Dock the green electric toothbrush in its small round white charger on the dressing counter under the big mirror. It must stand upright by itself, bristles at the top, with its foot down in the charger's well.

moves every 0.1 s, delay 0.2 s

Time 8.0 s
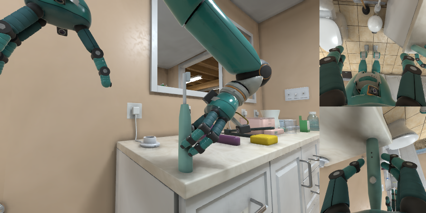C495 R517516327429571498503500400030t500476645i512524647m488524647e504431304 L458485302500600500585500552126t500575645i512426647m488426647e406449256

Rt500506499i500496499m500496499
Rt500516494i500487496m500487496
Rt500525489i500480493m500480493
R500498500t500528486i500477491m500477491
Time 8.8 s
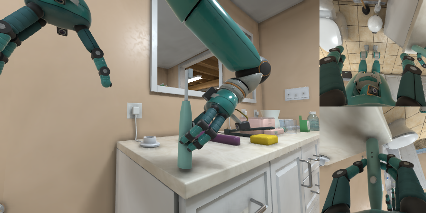C495 R517513327429571498503500400022t500481644i512520646m488520646e503430303 L458485302500600500585500552126t500575645i512426647m488426647e406449256

R485473535500503500500
R482487544500504500500
R480496549500505499500e500509509
R479499549500505499500e501510512
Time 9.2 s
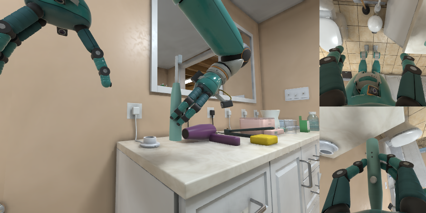C495 R511500342431572500499500400022t500481644i512520646m488520646e501426298 L458485302500600500585500552126t500575645i512426647m488426647e406449256

R479500548500505500500e501513514
R480500550501506500500e498521517
R480502550501506500500e496526518
R480501548501505500500
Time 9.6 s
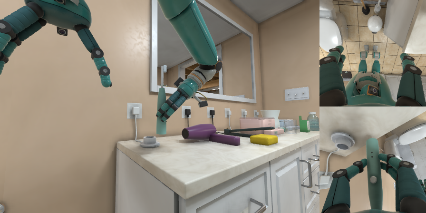C495 R502500364432573505492499400022t500481644i512520646m488520646e501433304 L458485302500600500585500552126t500575645i512426647m488426647e406450256

R482504544501504500500
R485507537501504500500
R490510527
R494510517501501499500
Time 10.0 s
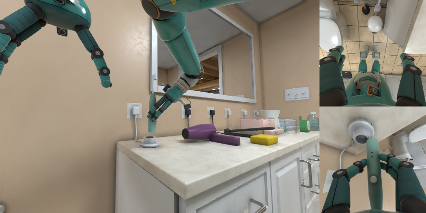C495 R494502383433574509486499401022t500481644i512520646m488520646e503442312 L458485302500600500585500552126t500575645i512426647m488426647e406449256

R497507508
R499503503
hold
hold
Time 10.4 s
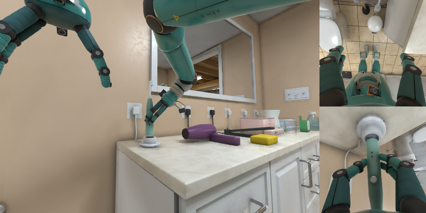C495 R493505387434575510486500401022t500481644i512520646m488520646e504445314 L458485302500600500585500552126t500575645i512426647m488426647e406449256

hold
R501500500
R501501499
R502502499
R501502500
R501503500
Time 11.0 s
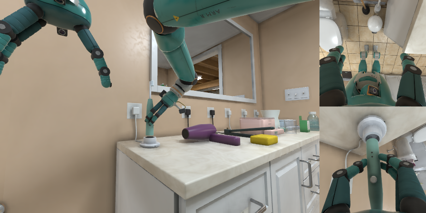C495 R493505387434574510485500401022t500481644i512520646m488520646e504445314 L458485302500600500585500552126t500575645i512426647m488426647e406449256

R501504500
R501505500
R500506500
R500506499
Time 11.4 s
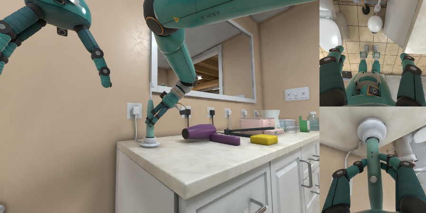C495 R493507387434574510486500401022t500481644i512520646m488520646e504446315 L458485302500600500585500552126t500575645i512426647m488426647e406449256

R500505499
R500505500
R500505500
R500505500
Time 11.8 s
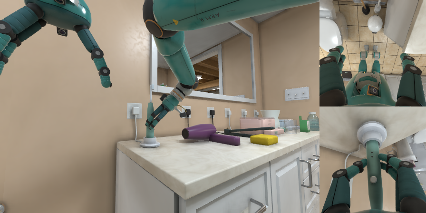C495 R493509387434574510486500401022t500481644i512520646m488520646e504447315 L458485302500600500585500552126t500575645i512426647m488426647e406449256

R500505500
R501505500e498506501
R500499500
R500499500
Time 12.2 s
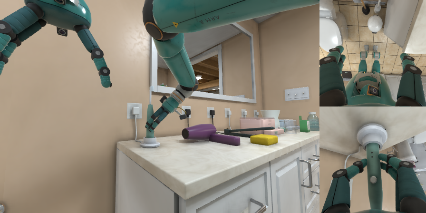C495 R493511387434574510486500401022t500481644i512520646m488520646e504448315 L458485302500600500585500552126t500575645i512426647m488426647e406449256

hold
hold
hold
hold
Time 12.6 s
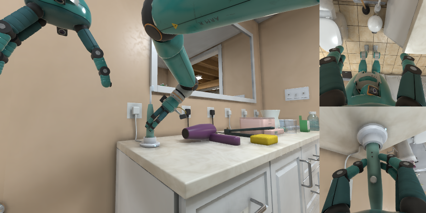C495 R493511387434574510486500401022t500481644i512520646m488520646e503449315 L458485302500600500585500552126t500575645i512426647m488426647e406449256

Rt500514495i500488496m500488496
Rt500499500i500499500m500499500
Rt500498500i500501500m500501500
Rt500498500i500503500m500503500
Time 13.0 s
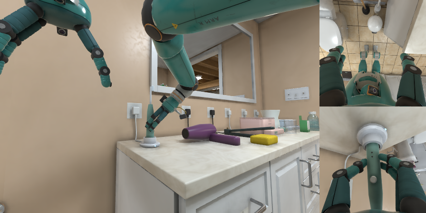C495 R493511387434574510486500401023t500480644i512520646m488520646e503449315 L458485302500600500585500552126t500575645i512426647m488426647e406449256

Rt500498500i500504500m500504500
Rt500492500i500509500m500509500
Rt500482500i500516500m500516500
Rt500478500i500520500m500520500
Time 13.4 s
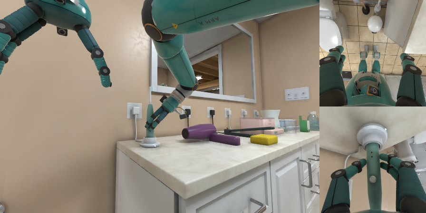C495 R493510387434574510486500401032t500476645i512525646m488525646e503449315 L458485302500600500585500552126t500575645i512426647m488426647e406449256

Ri500516500m500516500
hold
Rt500496500
hold
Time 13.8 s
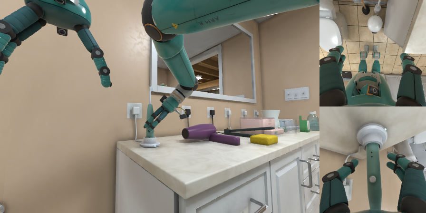C495 R493510387434574510486500401071t500455645i512543646m488544646e503449315 L458485302500600500585500552126t500575645i512426647m488426647e406449256

hold
hold
R506499499
R516497497e508492503
R528492496e512490505
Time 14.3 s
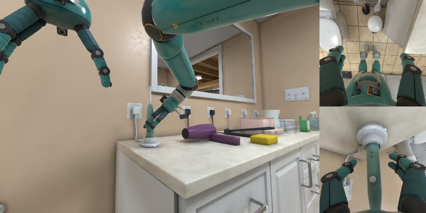C495 R493510387434574510486500401074t500454645i512545646m488545646e503449315 L458485302500600500585500552126t500575645i512426647m488426647e406449256

R537487495e515489506
R541482495
R540479495
R534480496
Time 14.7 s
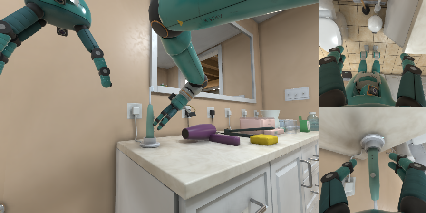C495 R507506385434574510485500401074t500453645i512545646m488545646e510444318 L458485302500600500585500552126t500575645i512426647m488426647e405449256

R524485497
R513491498
R505496499
hold
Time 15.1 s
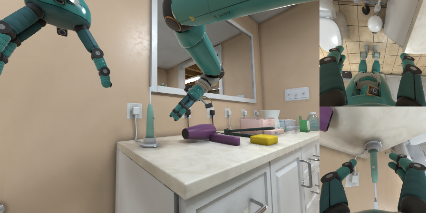C495 R520499383434574510485500401074t500453645i512545646m488545646e515440319 L458485302500600500585500552126t500575645i512426647m488426647e405449256

hold
hold
hold
hold
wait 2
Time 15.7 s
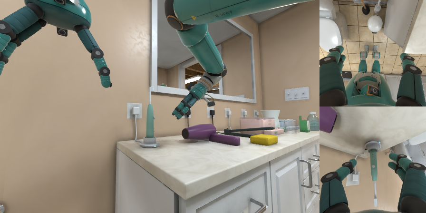C495 R521498383434574510485500401074t500453645i512545646m488545646e515440319 L458485302500600500585500552126t500575645i512426647m488426647e406449256

hold
hold
hold
hold
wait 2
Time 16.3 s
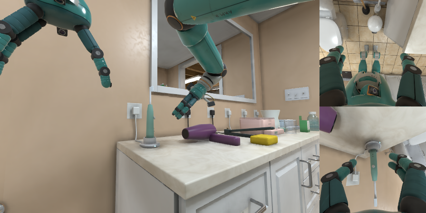C495 R521498383434574510485500401074t500453645i512545646m488545646e515440319 L458485302500600500585500552126t500575645i512426647m488426647e406449256

hold
hold
hold
hold
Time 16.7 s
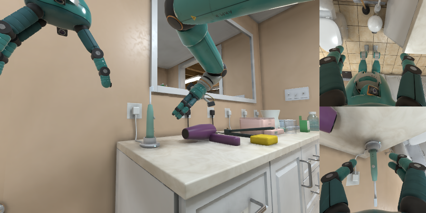C495 R521498383434574510485500401074t500453645i512545646m488545646e515440319 L458485302500600500585500552126t500575645i512426647m488426647e406449256

done
